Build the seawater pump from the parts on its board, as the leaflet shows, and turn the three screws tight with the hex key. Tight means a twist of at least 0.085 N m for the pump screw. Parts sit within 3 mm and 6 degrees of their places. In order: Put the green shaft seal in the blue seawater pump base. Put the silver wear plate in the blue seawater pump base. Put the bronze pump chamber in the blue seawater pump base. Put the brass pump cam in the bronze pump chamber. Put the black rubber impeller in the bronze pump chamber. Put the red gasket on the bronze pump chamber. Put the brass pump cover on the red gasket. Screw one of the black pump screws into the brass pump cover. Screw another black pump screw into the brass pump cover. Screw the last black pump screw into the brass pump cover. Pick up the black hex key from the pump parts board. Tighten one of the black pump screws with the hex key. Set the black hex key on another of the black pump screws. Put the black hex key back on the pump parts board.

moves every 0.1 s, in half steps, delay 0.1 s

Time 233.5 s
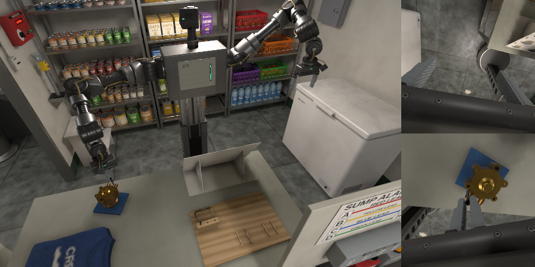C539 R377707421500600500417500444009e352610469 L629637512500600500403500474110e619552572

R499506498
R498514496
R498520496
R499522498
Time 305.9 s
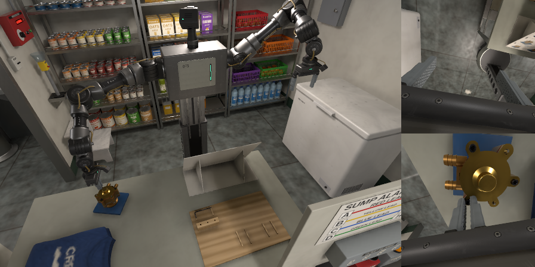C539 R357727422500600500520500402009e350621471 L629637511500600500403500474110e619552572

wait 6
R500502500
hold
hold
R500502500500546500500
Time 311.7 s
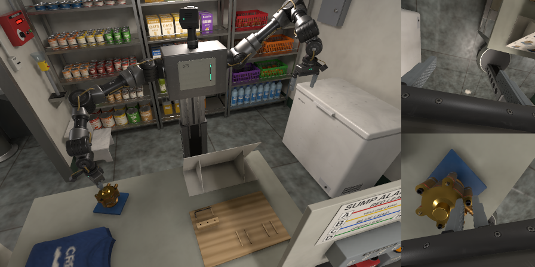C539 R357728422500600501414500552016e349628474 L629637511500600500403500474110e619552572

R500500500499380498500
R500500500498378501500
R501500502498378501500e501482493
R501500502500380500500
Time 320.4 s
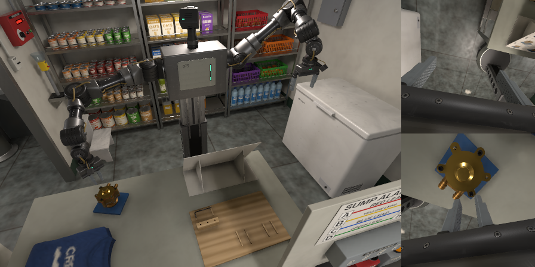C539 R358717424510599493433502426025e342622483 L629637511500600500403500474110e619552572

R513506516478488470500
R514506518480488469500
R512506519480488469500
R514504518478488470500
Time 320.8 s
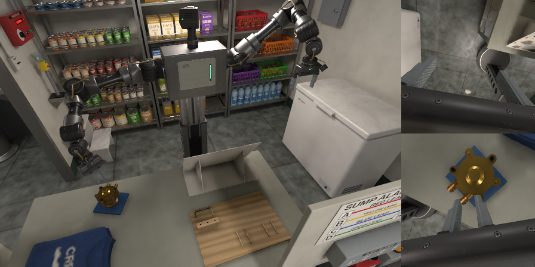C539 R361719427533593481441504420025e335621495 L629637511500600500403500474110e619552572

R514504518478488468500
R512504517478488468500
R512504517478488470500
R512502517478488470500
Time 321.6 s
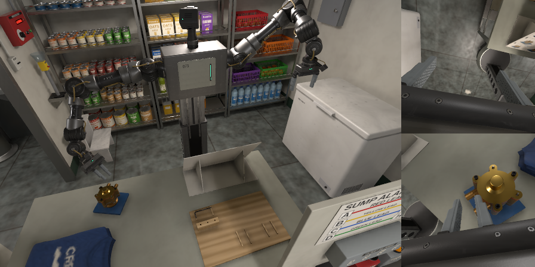C539 R366720433567567467455501411025e333623500 L629637511500600500403500474110e619552572

R505500507494496492500
hold
R501500502499500498500
hold
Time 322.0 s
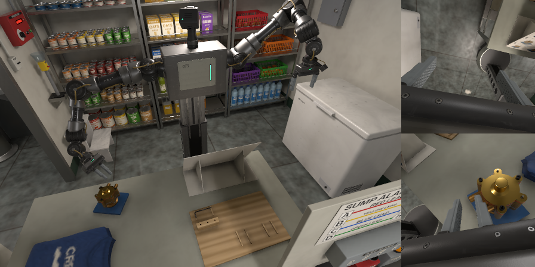C539 R367720435572560466458499409025e333625500 L629637511500600500403500474110e619552572

R500500500
hold
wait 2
B499500506
B498500517
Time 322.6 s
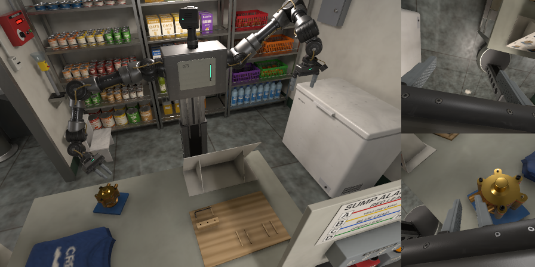C539 R367720435572560466458499409025e333625500 L629637511500600500403500474110e619552572

B496500530
R503498501 L502500506 B495500541
R504498500 B493500550
B492500559
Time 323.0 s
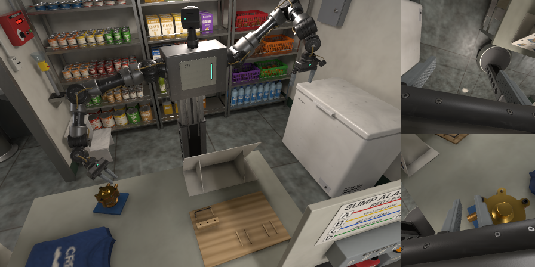C539 R380720426575560473467500406025e339625490 L633637528500600500406500465110e618552584

B491499567
L501500502 B491499573
R502500499 B490499576
L501500502 B490499577
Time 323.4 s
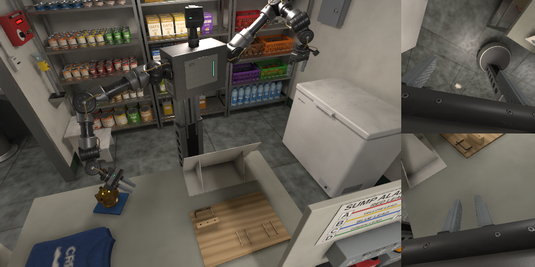C539 R410720412579560489487499401025e355625467 L637637564500600500416500446110e610552615

B490499579
B490499576
B490499571
R498500501 B491499566
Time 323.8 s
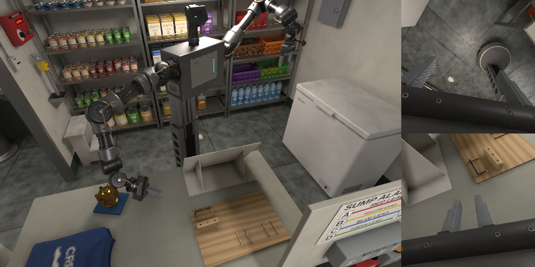C539 R446720404579560507510499400025e380625445 L632637604500600500430500429110e594552648

B493499559
R497500499 B494499550
L501500497 B495500539
R497500499 L500500496 B496500528
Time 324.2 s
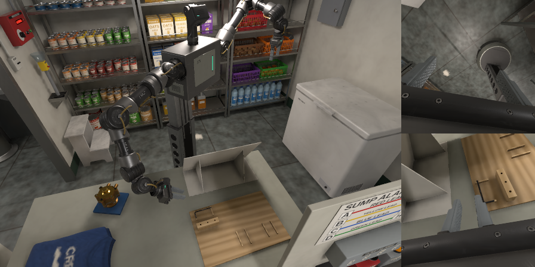C539 R474720404577560522527499404025e406625431 L622637634500600500444500417110e574552673

B498500516
R496502500 L500498496
hold
hold
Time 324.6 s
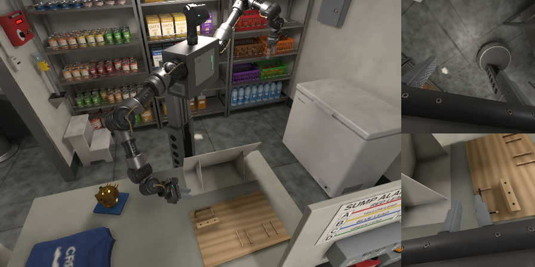C539 R478720404576560524530499405025e409625430 L619637638500600500446500416110e571552676

hold
R500498500
hold
hold
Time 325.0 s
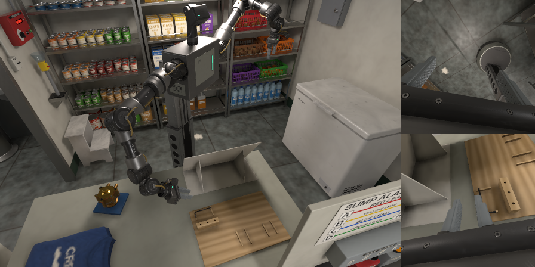C539 R478720404576560524530499405025e409625430 L620637638500600500446500416110e571552676

hold
hold
R504508498
R507516497
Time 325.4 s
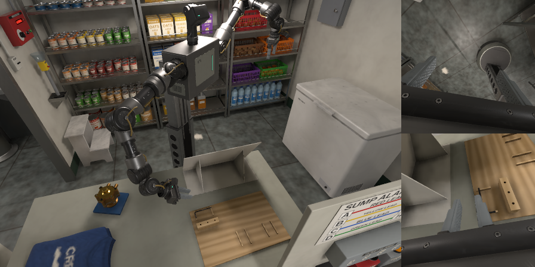C539 R478720404576560524530499405025e410626430 L620637638500600500446500416110e571552676

R515534495
R523552492
R532572488
R536584482500502500500
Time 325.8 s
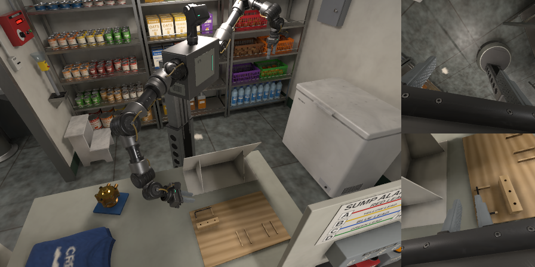C539 R482730402576560524530500405025e417635428 L620637638500600500446500416110e571552676

R537586484
R531578486
R519560494
R508546499
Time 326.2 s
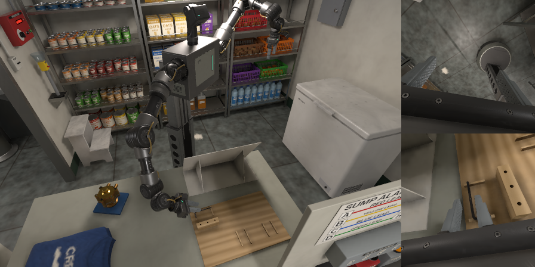C539 R488745400576560524530500405025e427652431 L620637637500600500446500416110e571552676

R502534499
R500524500
hold
R500504500
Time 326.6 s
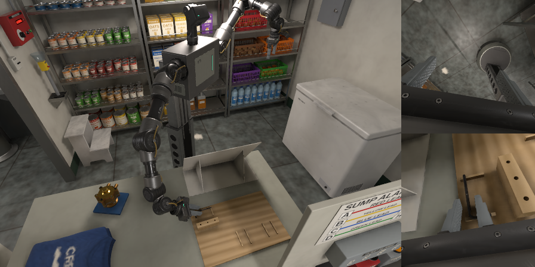C539 R489750400577560523529500404025e430658433 L620637638500600500446500416110e571552676

hold
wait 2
R500500500501500502475
R502500499
hold
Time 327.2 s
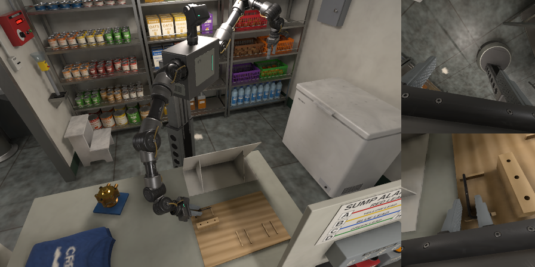C539 R489750400576561523529500404017e430658433 L620637638500600500446500416110e571552676

hold
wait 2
R500498500
R500490500
R500480500
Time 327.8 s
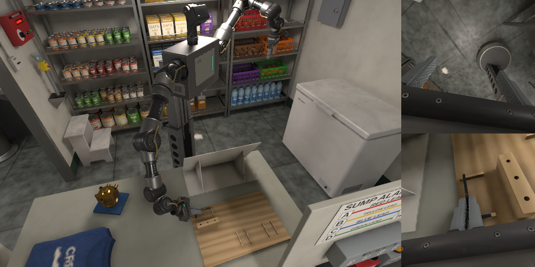C539 R489750400576561523529500404005e431658433 L620637638500600500446500416110e571552676

R495464498
R490450498
R482434495502500499500
R478428494506504499500
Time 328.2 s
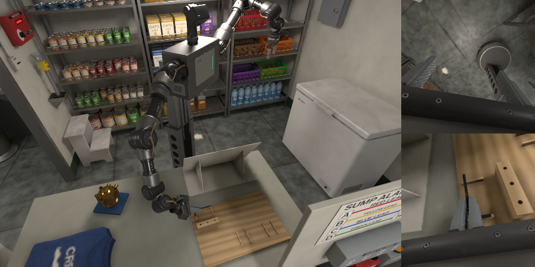C539 R488744399576561523529500404005e427650430 L620637638500600500446500416110e571552676

R480444494515512504500
R486466493523520508500
R489482494526526510500
R487488495527526512500
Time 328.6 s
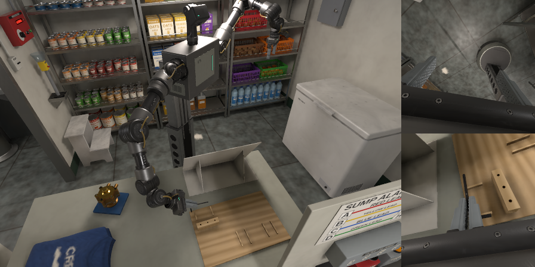C539 R484733398576561523522509403005e420639428 L619637638500600500446500416110e571552676

R487488495527526512500
R487486495528526510500
R484486494528528510500
R485488496528528510500
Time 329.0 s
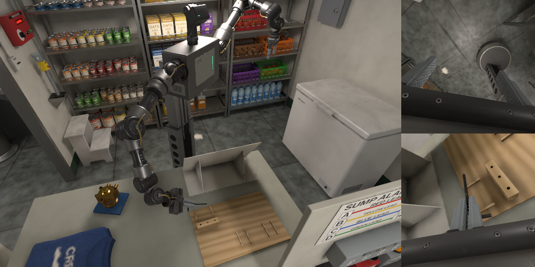C539 R482730397575562520502529404005e417636428 L620637638500600500446500416110e571552676

R484488494527528512500
R487488495526526510500
R486488493526526510500
R484488494526526510500
